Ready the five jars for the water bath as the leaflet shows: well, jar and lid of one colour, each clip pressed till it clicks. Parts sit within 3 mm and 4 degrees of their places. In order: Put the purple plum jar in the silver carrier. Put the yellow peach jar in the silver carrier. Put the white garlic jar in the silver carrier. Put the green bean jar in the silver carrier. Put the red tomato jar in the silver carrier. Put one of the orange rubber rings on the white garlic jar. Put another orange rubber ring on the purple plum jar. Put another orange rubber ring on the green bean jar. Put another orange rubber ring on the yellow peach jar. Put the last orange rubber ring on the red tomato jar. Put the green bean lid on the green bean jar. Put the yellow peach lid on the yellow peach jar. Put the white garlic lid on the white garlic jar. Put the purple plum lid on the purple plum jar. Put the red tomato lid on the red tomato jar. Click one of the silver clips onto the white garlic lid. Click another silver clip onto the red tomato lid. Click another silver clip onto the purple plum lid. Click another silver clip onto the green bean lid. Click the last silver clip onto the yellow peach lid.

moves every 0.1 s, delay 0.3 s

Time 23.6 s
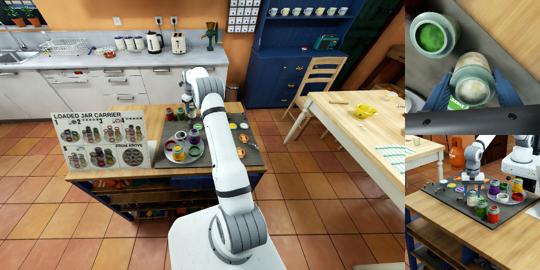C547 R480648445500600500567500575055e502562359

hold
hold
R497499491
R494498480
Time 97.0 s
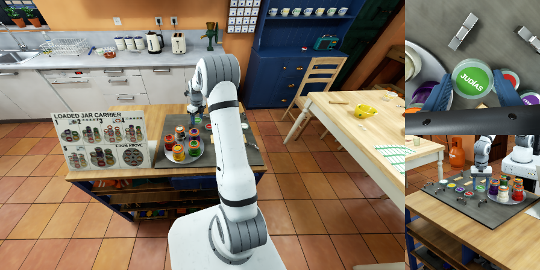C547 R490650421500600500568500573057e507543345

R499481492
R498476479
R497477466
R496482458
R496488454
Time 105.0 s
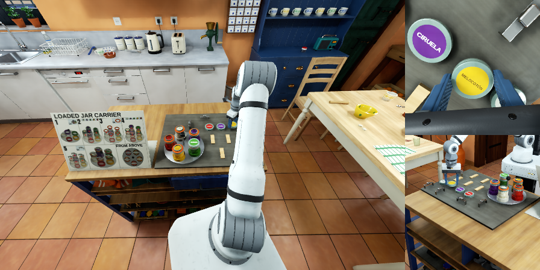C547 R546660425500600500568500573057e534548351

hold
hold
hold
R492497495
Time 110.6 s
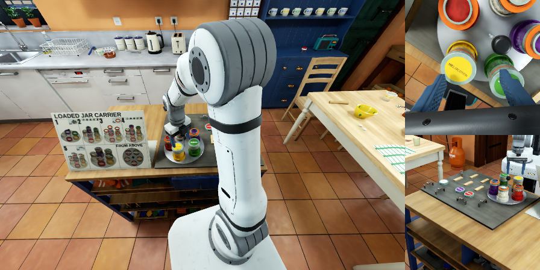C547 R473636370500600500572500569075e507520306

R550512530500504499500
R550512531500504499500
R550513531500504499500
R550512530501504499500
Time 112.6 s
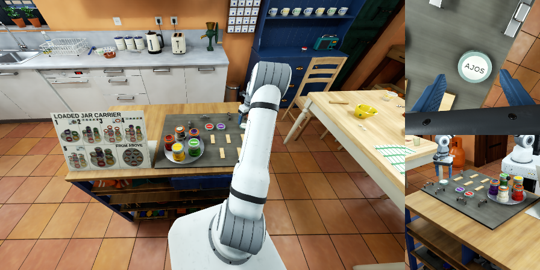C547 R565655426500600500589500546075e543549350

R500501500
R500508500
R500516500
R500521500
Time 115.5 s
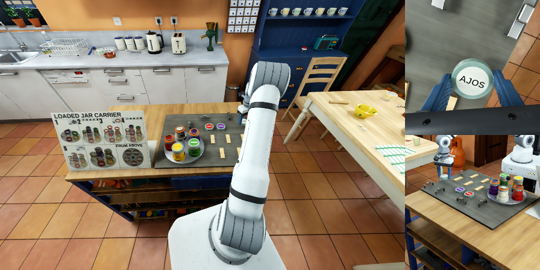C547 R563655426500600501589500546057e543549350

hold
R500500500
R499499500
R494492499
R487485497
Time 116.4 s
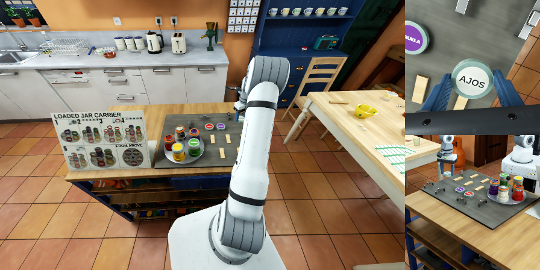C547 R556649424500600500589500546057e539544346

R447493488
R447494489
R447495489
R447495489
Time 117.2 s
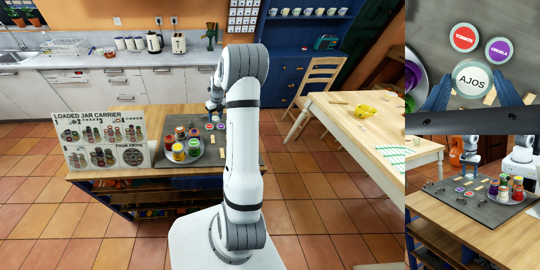C547 R514642416500600500589500545057e520535338

R447495489
R447495489
R451495490
R457496491
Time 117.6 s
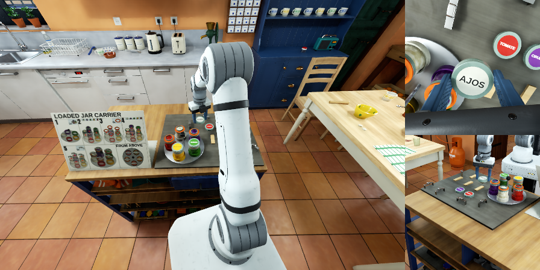C547 R491640411500600500589500545057e511534334

R468497493
R478498495
R489499497
hold
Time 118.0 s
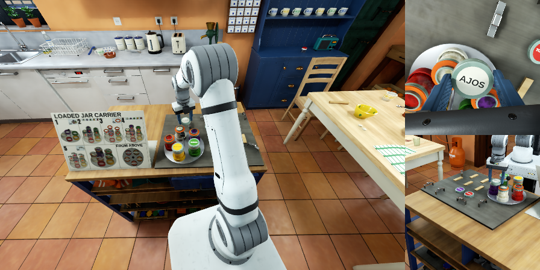C547 R472638407500600500589500546057e502534332

hold
hold
hold
R497502494
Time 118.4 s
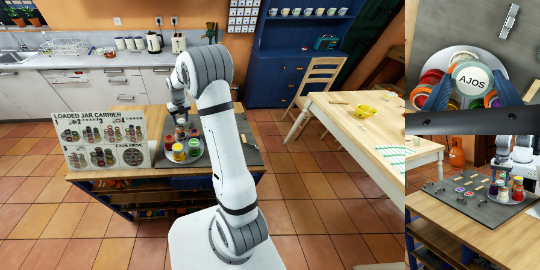C547 R468638406500600500589500546057e499534332

R494506487
R493509485
R495510489
R498511495
R499510498
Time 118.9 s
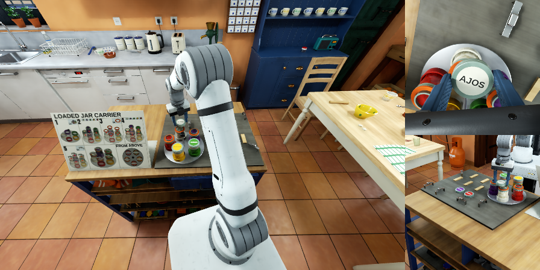C547 R467639404500600500589500545057e499534331

R500508499
R500506500
hold
hold
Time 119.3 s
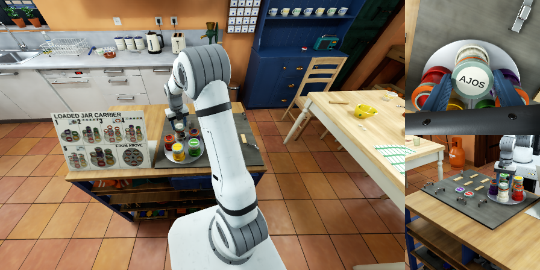C547 R465644401500600500589500546057e498534331

R500501500500500500515
R500501500500500500511
hold
hold
hold
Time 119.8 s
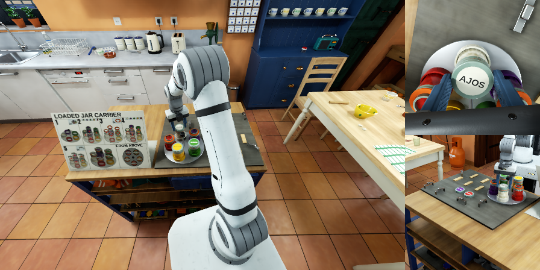C547 R465645401500600500589500546057e497535332

hold
R500498500
R501491500500498500500
R503482501500495500507
R514477505500494500500
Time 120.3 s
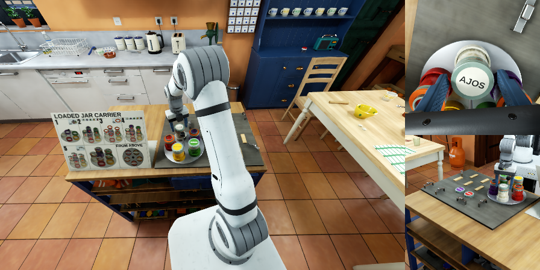C547 R465646401500600500589500546068e497535332

R526477510500494500500
R537486515500494500500
R543497517500494500500
R545506518500494500500
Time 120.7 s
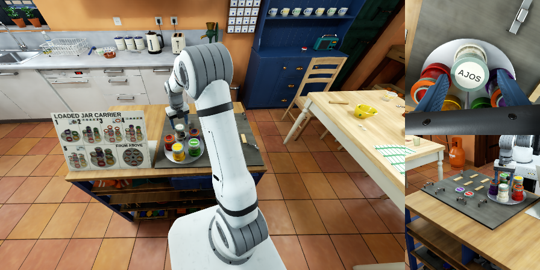C547 R468640402500600500586500550071e500533330

R545510518500494500500
R545512517500494499500
R545512517500494499500
R545512517500494499500
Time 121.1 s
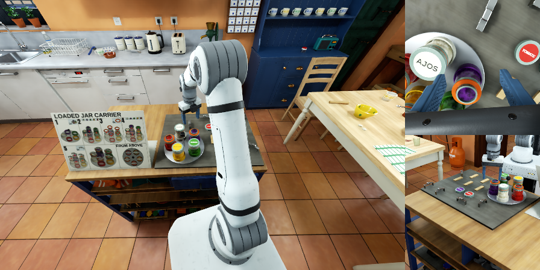C547 R484637408499600500582500558075e507532331

R545513517500494500500
R544515517500494500500
R543517517501494500500
R540518516501494499500
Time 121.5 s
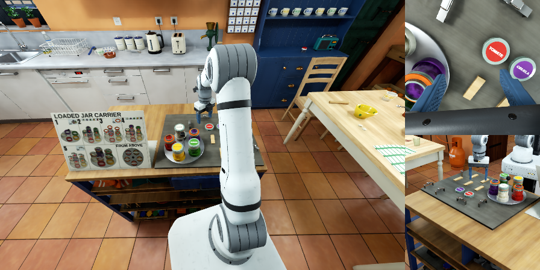C547 R503642416500600500576500565075e514535338

R535519513500495499500
R524519509500494499500
R513516505500494500500
R505509502
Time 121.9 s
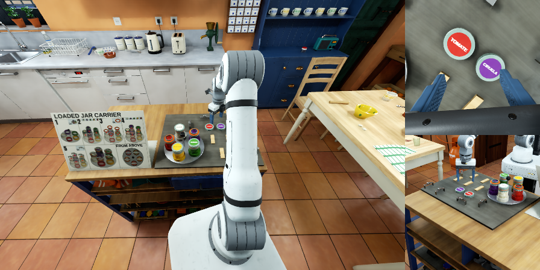C547 R521649423500600500570500572075e522541345

hold
hold
hold
hold
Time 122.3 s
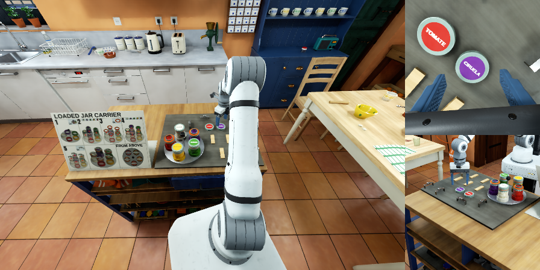C547 R528655425500600500565501576075e525545349

R499508499
R499517499
R499522499
R500520500
R500516500
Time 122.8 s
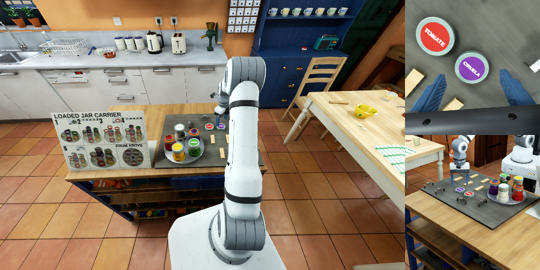C547 R528656425500600500565500576075e525546349

R500511500
R500506500
hold
hold
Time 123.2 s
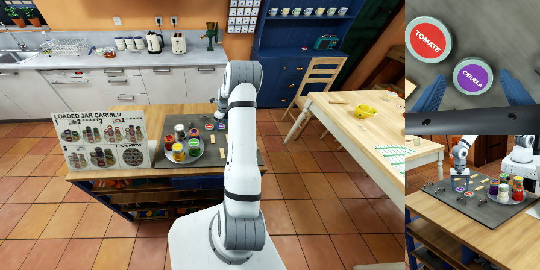C547 R528665425500600500565500576075e525549353

R500499500501500500476
R500500500
R500500499500500500500
hold
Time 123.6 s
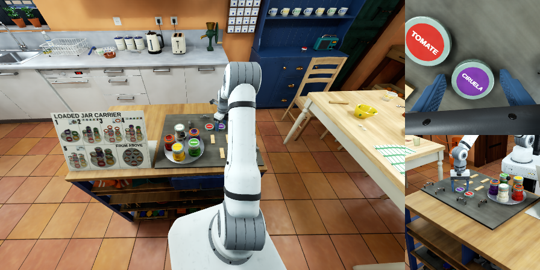C547 R528666425500600500565500576075e525550353

hold
hold
R500500500500500500493
R500500500500500500504
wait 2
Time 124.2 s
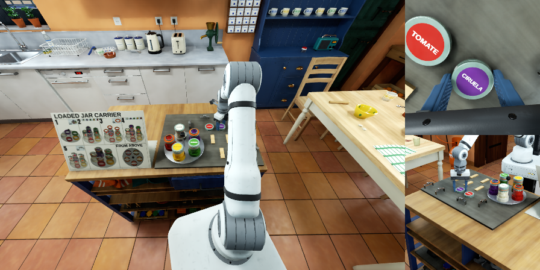C547 R528666425500600500565500576057e525550353

R500499500
R500493500
R500483500
R497471498
R494464496
R490470494500499500500
R489481494
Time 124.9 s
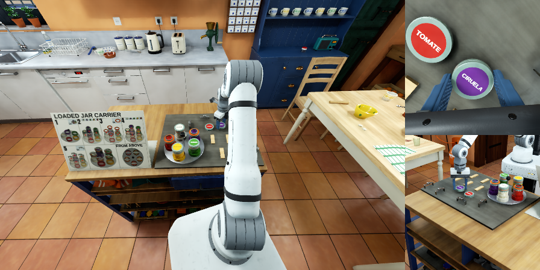C547 R527662425500600500565500576057e525548352

R493492496499499500500
hold
hold
R495493497500498500500
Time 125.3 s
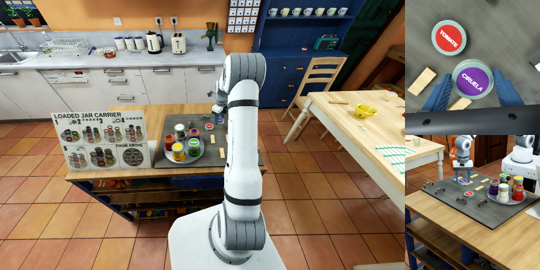C547 R524651423500600500564500577057e524542346

R488485493500497500500
R477480487501496500500
R468482481500496500500
R462485478500496500500
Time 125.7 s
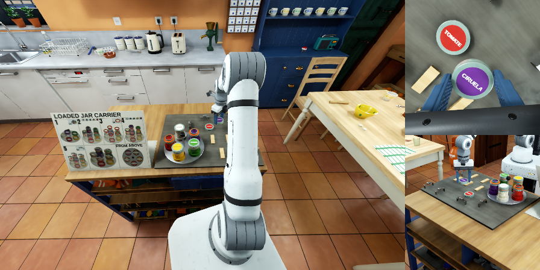C547 R522650422500600500562500578057e523541345

R460488477500496500500
R460491476500496500500
R460492477499496500500
R461492478499496501500
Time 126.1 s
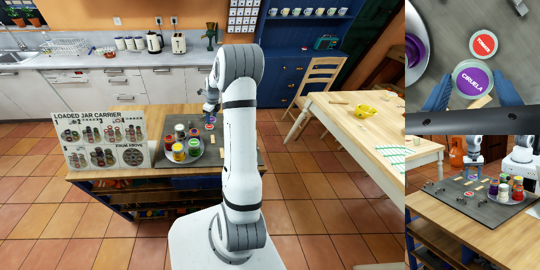C547 R509643414500600500558499582057e518535337

R464493479500496501500
R472494483500496500500
R481496488500497500500
R490498495
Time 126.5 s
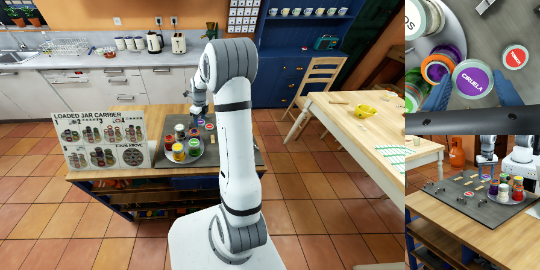C547 R492639405500600500553500585057e511531330

R497500498500499501500
hold
hold
R501502493
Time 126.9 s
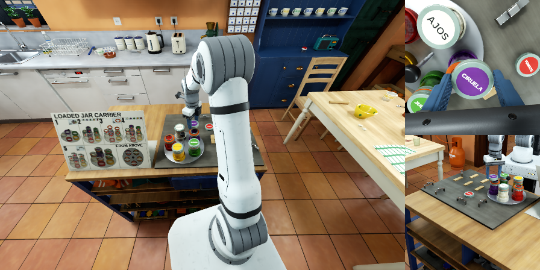C547 R485638401500600500550500587057e508529326

R502505486
R502508485
R502510489
R501510494
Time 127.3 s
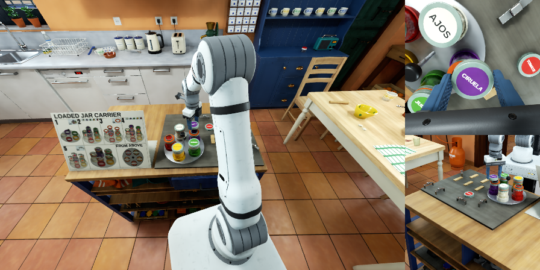C547 R485639399500600500549500587057e508529326

R501509498
R500508499
R500506500
R500503500
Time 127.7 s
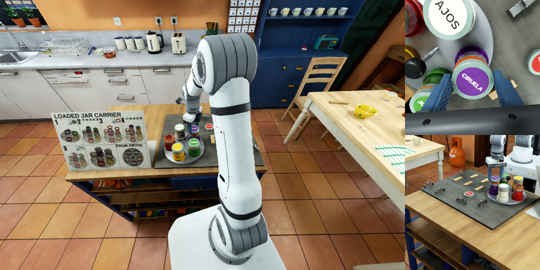C547 R486643395500600500549500587057e508528325

hold
hold
R500500500500500500515
R500500500500500500511
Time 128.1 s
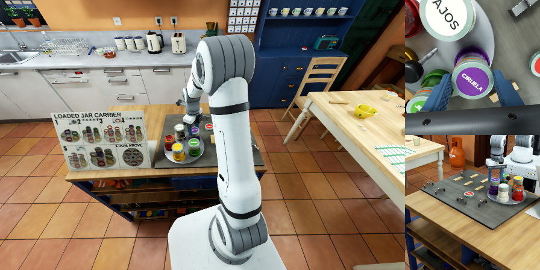C547 R486645395500600500549500587057e508529326

hold
hold
hold
hold
R500495500
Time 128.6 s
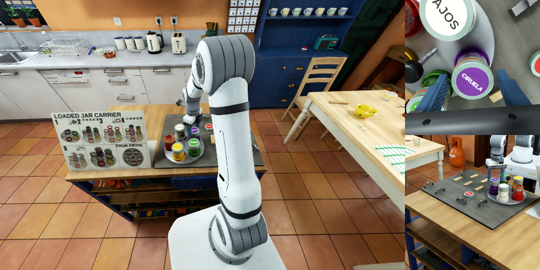C547 R486645395500600500549500587068e508529326

R501487500
R505481506500500500507
R513480516
R519486526
R523496531
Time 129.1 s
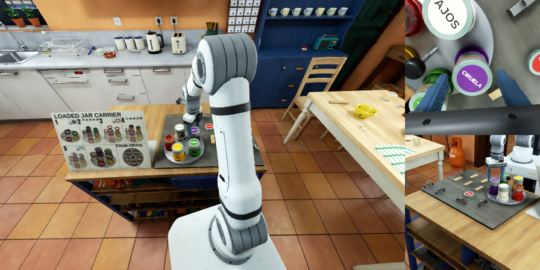C547 R486642395500600500549500587068e508528325

R525505532
R525510532
R524514531
R523517530
